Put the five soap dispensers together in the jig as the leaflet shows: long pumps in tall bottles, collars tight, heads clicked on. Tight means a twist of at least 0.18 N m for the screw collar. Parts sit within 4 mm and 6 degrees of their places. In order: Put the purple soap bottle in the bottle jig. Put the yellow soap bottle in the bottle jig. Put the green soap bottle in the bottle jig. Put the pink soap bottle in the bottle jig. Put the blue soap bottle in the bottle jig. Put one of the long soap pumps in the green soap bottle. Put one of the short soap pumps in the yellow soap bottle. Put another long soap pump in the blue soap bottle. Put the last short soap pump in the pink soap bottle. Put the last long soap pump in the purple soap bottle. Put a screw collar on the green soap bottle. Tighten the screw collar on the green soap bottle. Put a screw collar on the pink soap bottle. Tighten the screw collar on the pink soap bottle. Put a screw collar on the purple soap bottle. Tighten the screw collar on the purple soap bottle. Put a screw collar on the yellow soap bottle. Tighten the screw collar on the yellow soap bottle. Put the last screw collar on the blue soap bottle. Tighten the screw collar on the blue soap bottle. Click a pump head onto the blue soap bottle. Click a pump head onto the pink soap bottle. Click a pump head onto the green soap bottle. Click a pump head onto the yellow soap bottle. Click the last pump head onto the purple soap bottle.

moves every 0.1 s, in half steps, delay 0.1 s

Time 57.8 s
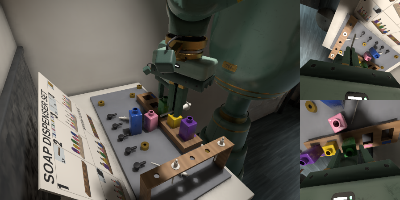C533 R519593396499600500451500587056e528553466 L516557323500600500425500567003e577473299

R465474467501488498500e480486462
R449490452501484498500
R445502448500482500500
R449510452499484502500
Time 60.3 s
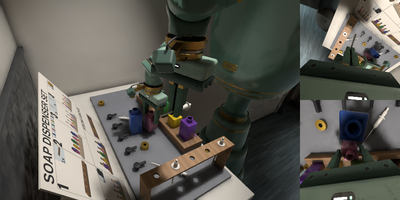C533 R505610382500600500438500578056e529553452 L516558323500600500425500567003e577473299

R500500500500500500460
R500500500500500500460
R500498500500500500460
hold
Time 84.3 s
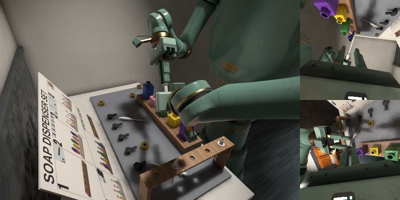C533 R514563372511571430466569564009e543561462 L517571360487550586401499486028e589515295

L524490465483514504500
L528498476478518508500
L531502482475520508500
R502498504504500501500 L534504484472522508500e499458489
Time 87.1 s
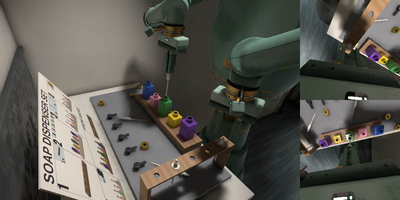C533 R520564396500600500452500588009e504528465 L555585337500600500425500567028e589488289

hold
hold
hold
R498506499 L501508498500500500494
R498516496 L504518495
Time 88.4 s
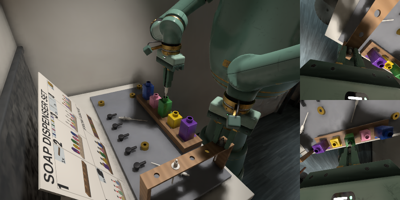C533 R519580396500600500452500588009e514541467 L556593336500600500425500567022e589493289

R502526501e521522502
R500526500
R503526500
R501524498
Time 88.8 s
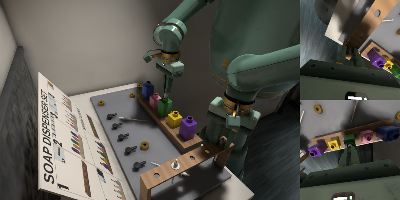C533 R519586396500600500453500588009e518545468 L556593336500600500425500567022e589493289

R500522500
R500520500
R502512501
R502504501
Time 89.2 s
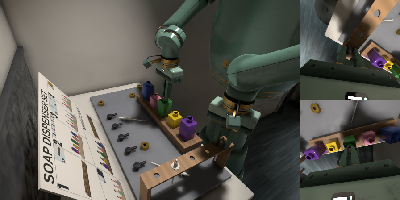C533 R520590396500600500452500588009e520546468 L556593336500600500425500567022e589493289

hold
hold
R502504501500500500514 L500498500500500500478
hold
hold
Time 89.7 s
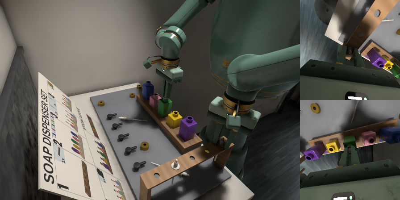C533 R520591396500600500452500588023e521546468 L556593336500600500425500567009e589493289

hold
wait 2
R498490499 L500490500
R496478499 L500478500
R491468498 L502460501
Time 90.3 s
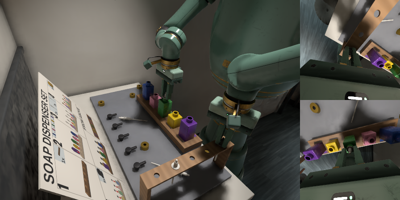C533 R520590396500600500452500588023e520546468 L556592336500600500425500567009e589493289

R486466498500504500500 L502446501
R464476496500508500500 L500434500
R440490496500514500500e491490492 L502432501
R424502496500518500500 L499434504
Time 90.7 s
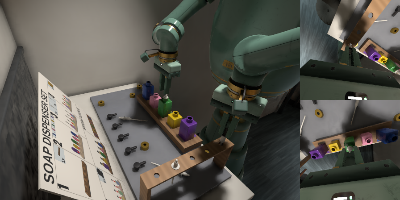C533 R514584395500600500456500590023e516542466 L556580336500600500425500567009e592483287

R417508495500520500500 L494442513
R416518497500522503500 L480464536
R418528498499526504500 L465482557
R422540499498528506500 L455496572
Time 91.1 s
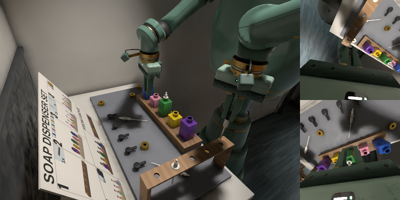C533 R497587394500600500470499596023e515541464 L553570341500600500425500567009e587479291

R425548499498530509500 L451500579
R426552498499532510500 L451500582
R430550499498530509500 L453500581
R443548499498524509500 L451500579
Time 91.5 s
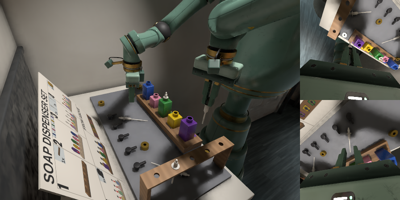C533 R483596394496600500490499599023e515541460 L544570355501600500425501566009e575481300

R459548499499518507500 L451504579
R479548500499510504500 L454512576
R494548500 L462520567
R502542501 L472526552
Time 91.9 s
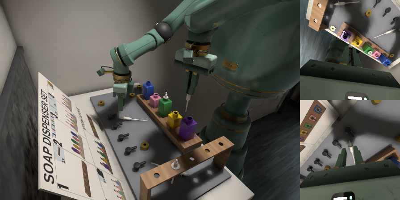C533 R473607394493600501504500600023e516542454 L533572373501600500425501566009e561486317

R503528500 L482530534
R503514500 L490528518
L496522507
L500512503
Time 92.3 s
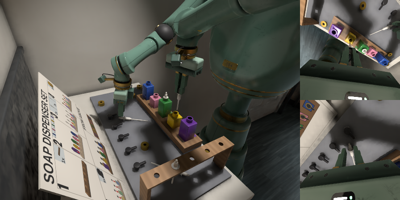C533 R474613394492600500503500600023e517543453 L529577380501600500425500567009e558490322

hold
hold
hold
hold
Re510508495
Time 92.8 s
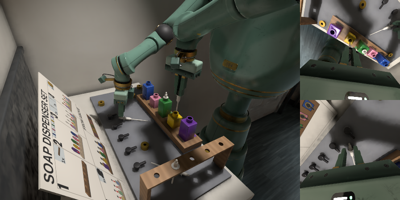C533 R474613394492600500503500600023e517543453 L529578380500600500425500567009e558491322

R500498500e523520488
Re534526482
Re537526479
Re536522476
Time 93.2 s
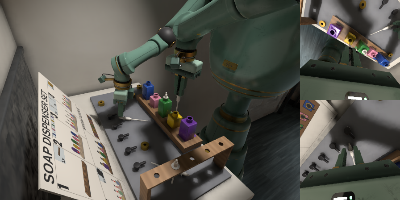C533 R474612394492600500503500600023e523547450 L529578380500600500425500567009e558491322

Re536520473
Re537518469
hold
hold
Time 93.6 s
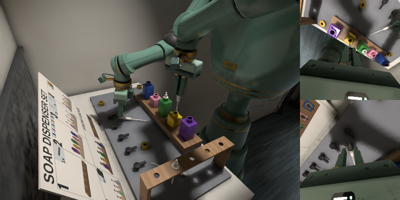C533 R474613394493600500503500600023e530551444 L529578380500600500425500567009e558491322

hold
R500508500 L497504500
R499518502 L496512499
R497524500 L498524499
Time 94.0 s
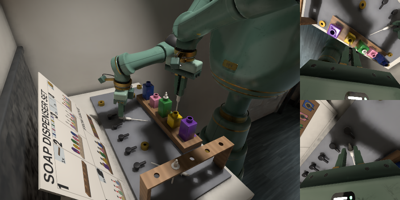C533 R474614394492600500503500600023e529550444 L529579380500600500425500566009e558492323

R497524500 L500534500
R498524499 L500540500499500502500
R500520500 L502540501
R500512500 L502536501
